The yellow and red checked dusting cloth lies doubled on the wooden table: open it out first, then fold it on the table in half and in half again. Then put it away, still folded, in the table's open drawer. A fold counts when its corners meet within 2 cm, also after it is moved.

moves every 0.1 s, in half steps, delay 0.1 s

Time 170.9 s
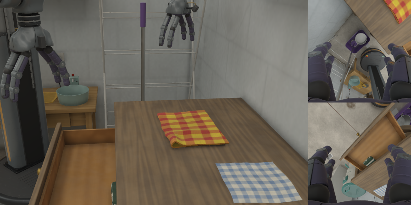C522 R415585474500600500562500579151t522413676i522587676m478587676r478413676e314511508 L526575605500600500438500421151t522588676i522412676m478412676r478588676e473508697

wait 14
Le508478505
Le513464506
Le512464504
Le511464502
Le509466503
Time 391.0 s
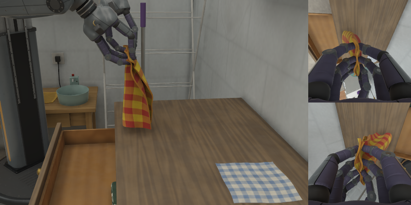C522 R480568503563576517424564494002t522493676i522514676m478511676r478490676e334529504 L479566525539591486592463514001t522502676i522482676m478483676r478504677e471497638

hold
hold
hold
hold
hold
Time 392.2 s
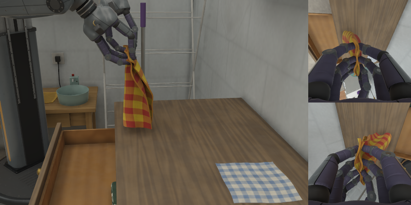C522 R480568503563576517424564494002t522493676i522514676m478511676r478490676e334529504 L479566525539591486592463514001t522502676i522482676m478483676r478504677e471497638

hold
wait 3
R496498498489500490500 L502504503507498503500
R493500500478500481500 L504504502512496507500
R489500502475500476500 L503504501514498510500
R489500502474500474500 L502502499514498510500
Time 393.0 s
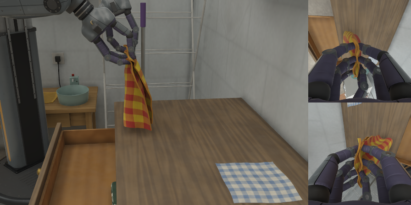C522 R480568503570571509430570487002t522493676i522514676m478511676r478490676e329529503 L479566525536593491593466513001t522502676i522482676m478483676r478504677e470497636

R491502504474498474500 L504502500513496509500
R493504504472498475500 L504502500513498509500
R493506504471500478500 L504500500513498509500
R492506505474500479500 L503500498511498510500
R492504505483500485500 L502500499506498506500
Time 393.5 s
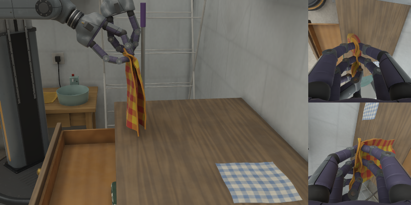C522 R479567503584554493447579468002t522492676i522513676m478510676r478489676e318530503 L479566525527596502596473510001t521502676i522482676m478482676r478503676e466498630

L506496498t501467477
hold
hold
hold
R495506503492500495500
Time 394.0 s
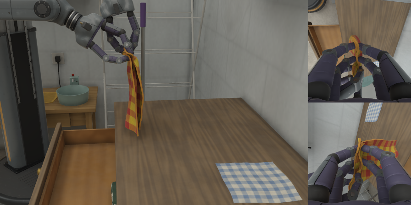C522 R478567504585552492449579467002t522492676i522513676m478510676r478490676e316530503 L479566525527596501596473508001t521502676i522482676m478482676r478503676e466498630

hold
R494506506
hold
hold
hold
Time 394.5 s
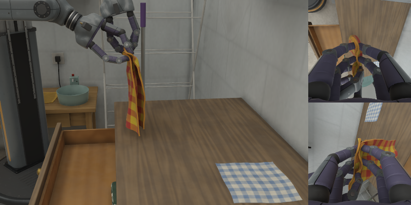C522 R478567504585552493449579466002t522492676i522513676m478510676r478490676e316530503 L479566525527596501596473508001t521502676i522482676m478482676r478503676e466498630

hold
hold
hold
hold
hold
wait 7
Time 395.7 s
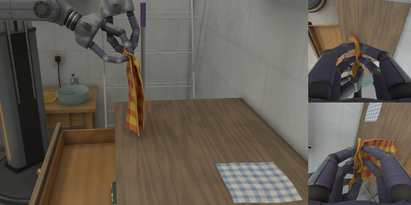C522 R478567504585552493449579467002t522492676i522513676m478510676r478489676e316530503 L479566525527596502596473508001t521502676i522482676m478482676r478503676e466498630

hold
hold
R497506502493496504500 L504496500499492498500
R498504501495492510500 L504496500491492494500
R502502499496492512500 L504498502490494492500
R503502498499490513500 L500500504489498490500
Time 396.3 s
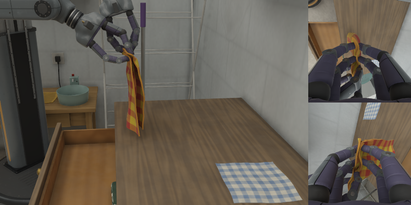C522 R478567504582557496446576464002t522492676i522514676m478510676r478489676e318529503 L479566525531595497595469510001t521502676i522482676m478482677r478503676e467498632

R501502497499492510500
hold
L502498499
hold
hold
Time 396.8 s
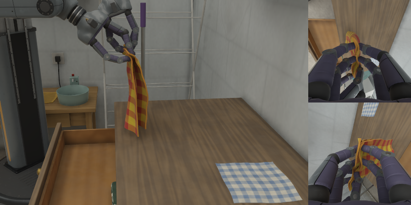C522 R479567503579561499443573463002t522493676i522514676m478510676r478489676e321529503 L479566525534594494594467511001t521502676i522482676m478482676r478503676e469497634

hold
hold
L503498501499498498500
hold
hold
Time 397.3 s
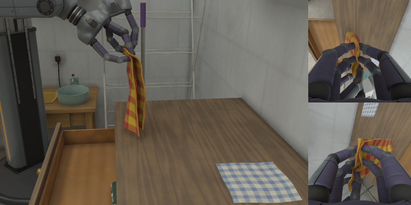C522 R479567503579561499443573463002t522493676i522514676m478510676r478489676e321529503 L479566525535594494593466512001t521502676i522482676m478482676r478503676e469497634

hold
hold
hold
hold
hold
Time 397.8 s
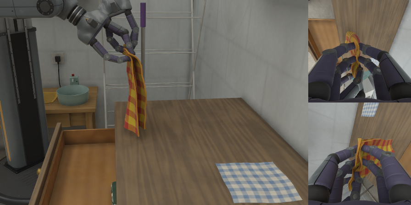C522 R479567503579561499443573463002t522493676i522514676m478510676r478489676e321529503 L479566525535594494593466512001t521502676i522482676m478482676r478503676e469497634

hold
hold
R497502499500504514500 L504498502497500514500
R497500499501510531500 L506498501497500528500
R499498503501512535500 L508500502497500535500
R501498502501512535500 L508502502497500535500
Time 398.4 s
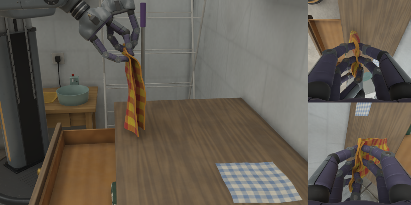C522 R478567503570572496431565467002t522493676i522514676m478510676r478490676e325527502 L478566525521597493597479511001t521502676i522482676m478482677r478503676e470499636

R500496500499512536500 L506502501497502535500
R497496499499514536500 L502502499496502534500
R498496501498516534500 L502502499496500534500
R501496502497514535500 L503502501497500535500
R502496503497514535500 L504504502497502535500
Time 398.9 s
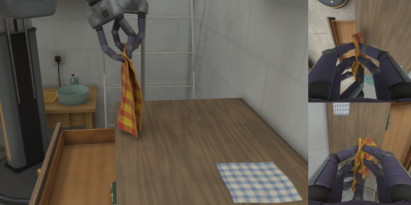C522 R477567503542590488411539478002t522493676i522514676m478511676r478490676e342520503 L478566525489599490599512510001t521501675i522481677m478482677r478503676e470507637

R501496502496516531500 L503504501497502533500
R501498502498510518500 L502504499499502520500m500551467
Rr500546467
R497498499499500503500
R497496499 L496498500500498500500
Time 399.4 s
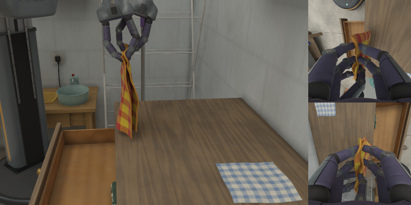C522 R477567503523596484403521485002t522493676i522514676m478511676r478490676e356515507 L478567525470595489595531508001t521501675i522481677m478482677r478503676e469512634

Lt501470480i500547471m500548470r500456467
Lt501475485i500540478m500541477r500463475
Lt501481489i500532484m500534483r500470482
Lt501481490i500531485m500532484r500471483
L497498499t501484492i500527488m500528487r500475486
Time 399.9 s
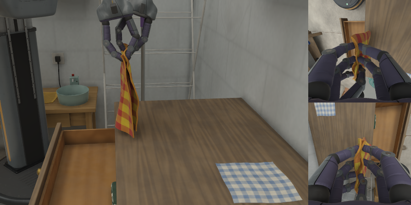C522 R477567503523596484403521485002t522493676i522514676m478511676r478490676e356515507 L478567525470595488595531508001t522501675i522481677m478482677r478503676e469512634

R499500498 L497498499
R499500498
Li500527488
hold
L498500501
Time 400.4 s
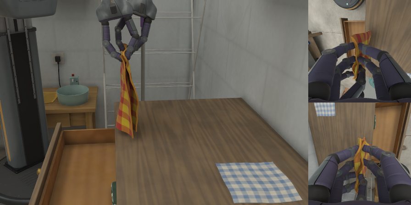C522 R477567502523596484403521485002t522493676i522514676m478511676r478490676e356515507 L478566525470595488595531508002t522501676i522481677m478481677r478503676e469512634

hold
hold
hold
hold
hold
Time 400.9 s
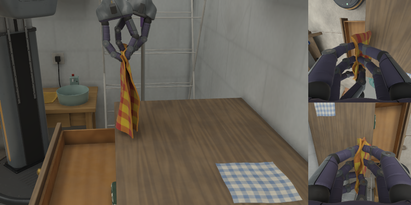C522 R476567503523596484403521485002t522493676i522514676m478511676r478490676e356515507 L478567525470595488595531508002t522501676i522481677m478481677r478503676e469512634

hold
hold
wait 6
R477498498501500497500 L477498498501500497500
R455498496500500493500 L455498496501500494500
R441498493501498490500 L441496493500500493500
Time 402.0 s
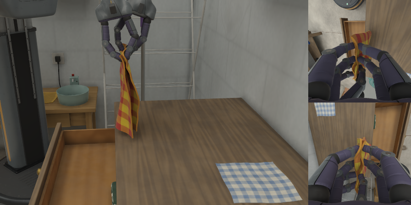C522 R475567502524596484404521485002t522493676i522514676m478511676r478490676e354515506 L476567525470595488595531508002t522501676i522481677m478481677r478503676e469512635

R435498492503498491500 L436496494502500492500
R436500494503498491500 L436500494502500492500
R441506493502498492500 L441506493502498492500
R446518494502498492500 L447518496502498492500
R457532497503498493500e440502496 L456530498500500493500
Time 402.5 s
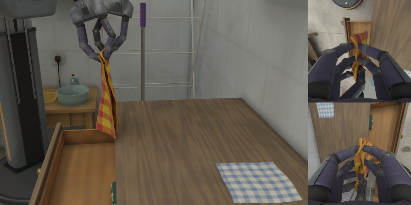C522 R459567500533593485406531483002t522493676i522514676m478511676r478490676e332518501 L460567522479597489597522509002t522502676i522481677m478481677r478503676e469511635

R477546498 L475546497501500494500
R497554499500500500500 L497554499501500497500
R520554501 L521554503
R539544506 L539546506500500500500
R550534508 L549534506
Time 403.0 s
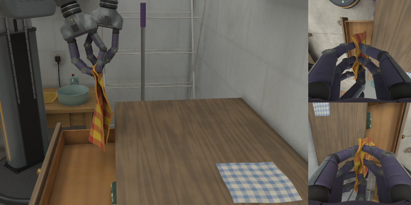C522 R454580500537592486408534483002t522493676i522514676m478511676r478490676e325520501 L455579522483598489598518510002t522502676i522481677m478481677r478503676e469515635

R555522507 L555524507
R556516506501500497500 L558518508501500497500t501482490i500529486m500530485r500473484
R558514505502500496500 L558514508501500494500
R558514505 L558514508501498494500t501484491i500527488m500528487r500475486
R558516508502500496500 L558518508500498493500
